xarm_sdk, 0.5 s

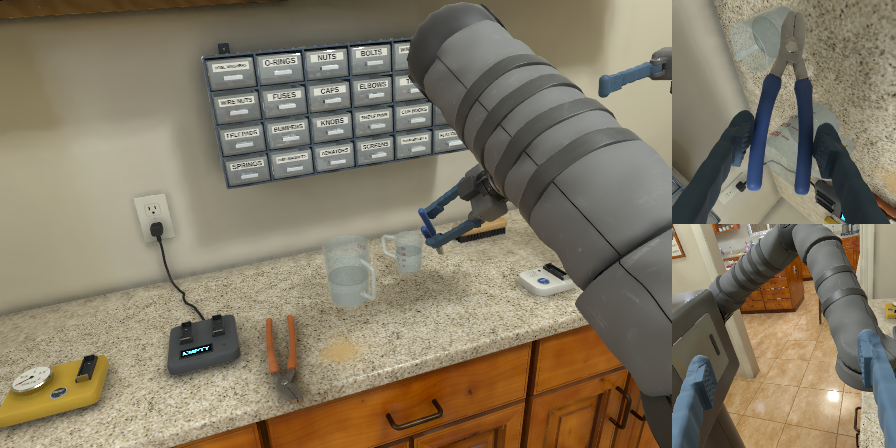R 344 -228 433, -12 98 -14, 99 12 -3, 124. L 618 -43 167, 72 23 -66, -68 45 -58, 53. Camera 12 525 533, 80 -45 -39, -52 -85 -8
right.set_servo_cartesian([343.8, -227.7, 433.0, -166.5, -82.0, 83.6])
right.set_gripper_position(850)
left.set_servo_cartesian([617.7, -42.6, 167.2, -138.5, 28.7, -100.8])
left.set_gripper_position(366)

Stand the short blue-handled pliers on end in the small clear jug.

right.set_servo_cartesian([343.6, -227.7, 433.1, -166.6, -82.0, 83.7])
left.set_servo_cartesian([647.2, -57.6, 213.3, -142.6, 46.8, -119.5])
left.set_gripper_position(301)
